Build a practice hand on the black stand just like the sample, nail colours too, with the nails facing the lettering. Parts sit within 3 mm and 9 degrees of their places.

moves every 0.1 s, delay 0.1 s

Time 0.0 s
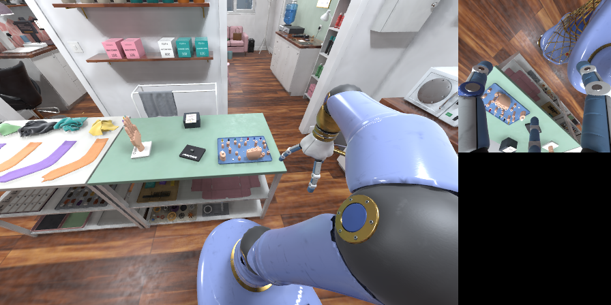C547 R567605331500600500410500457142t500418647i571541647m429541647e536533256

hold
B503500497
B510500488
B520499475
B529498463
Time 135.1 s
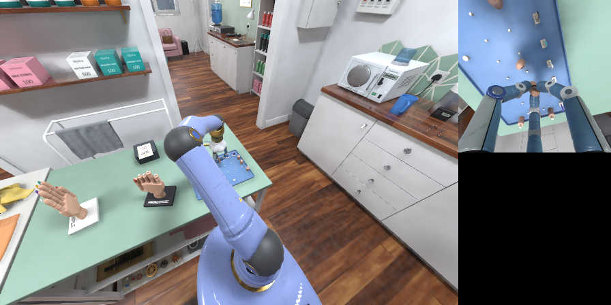C547 R485662392500600501541499591012t500485646i511506645m487507646e472566319

R471474477499484501500
R468470475499476501500e501479472
R468471476498471502500e503481475
R469474477498468502500
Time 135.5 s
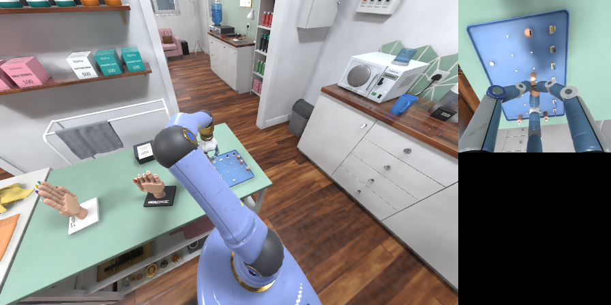C547 R472651383499600500516501599012t500485646i511506645m487507646e471558309

R471476479498467502500
R471475479498467502500i492498496m510492494
R471475479498468503500
R470475479498468503500
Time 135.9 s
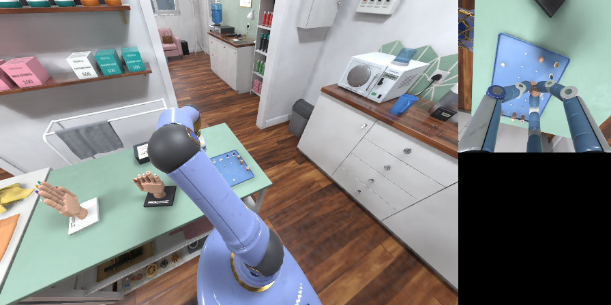C547 R460640373497600496469502595012t500485646i511506645m487507646e475551301

R470475477499468504500
R470475476499468504500e507490486
R470476476499468504500
R468478476499468504500
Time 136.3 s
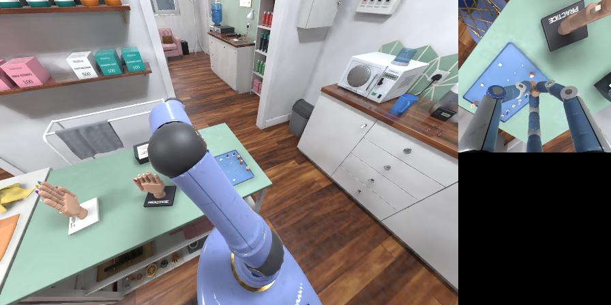C547 R448630364494600493429501571012t500485646i511506645m487507646e479546295

R468479476500467504500
R468480475500468504500
R465483473500473504500
R464488473500480504500
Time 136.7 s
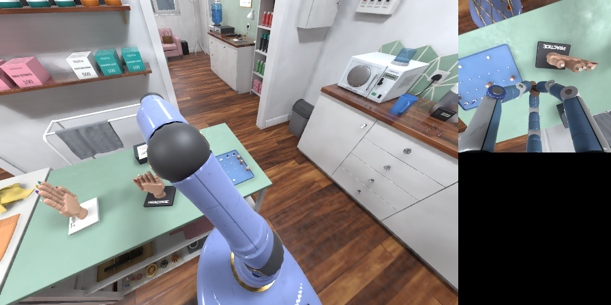C547 R432621352493599490404495528012t500485646i510506645m487507646e481544291

R469497477500488502500
R477505483500494501500
R486512490e491505496
R495513495t499508496i493499497m511493493
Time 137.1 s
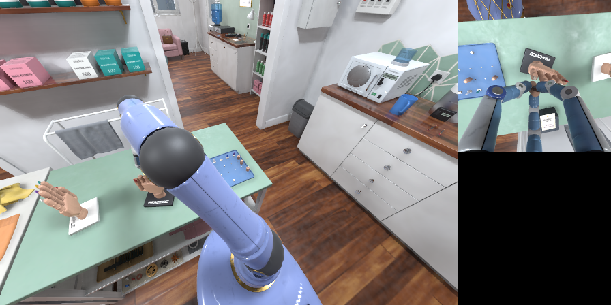C547 R422621344492599490401494515012t500485646i510506645m487507646e479544289

R499511499
R500507500
hold
hold
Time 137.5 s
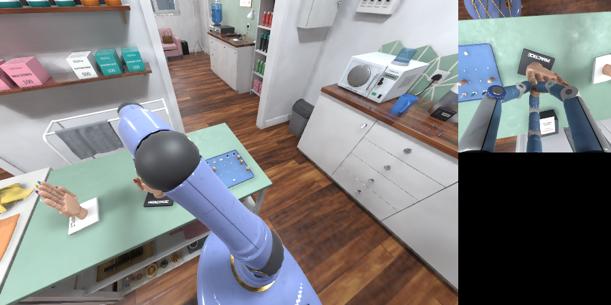C547 R422625344492599489401493516012t500486646i510506645m486507646e477545289

hold
R501502500500498500500
R501503499500496501500
R500504499500496501500
R500503500
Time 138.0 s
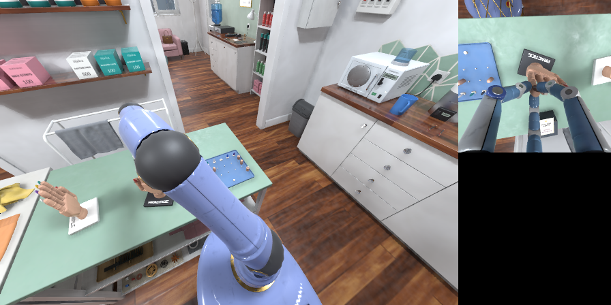C547 R422626344491599489401493513012t500486646i510506645m486507646e477545289

R500504500
R500504500t499507497i494498498m511493494
R500505500
R500505501
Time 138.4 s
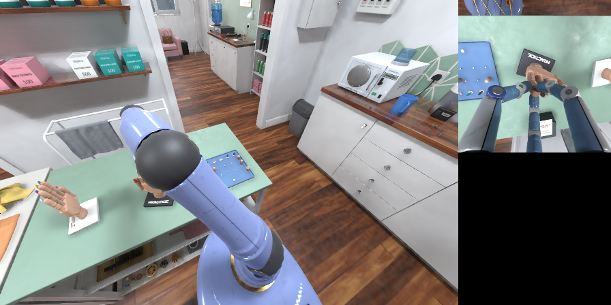C547 R422628344491599489401492511012t500486646i511507646m487507646e477546289

Rt499507497i494497497m512493494
hold
hold
Rt500504499i497499499m506496497
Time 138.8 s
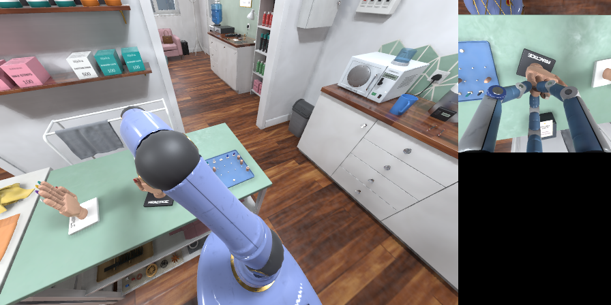C547 R422629344491599489401492511012t500486646i511506646m487507646e477546289

R500501500t500501500i499500500m499500500
Rt500499500i501501500
Rt500498499m499501499
Rt500498499i502501500m499501499
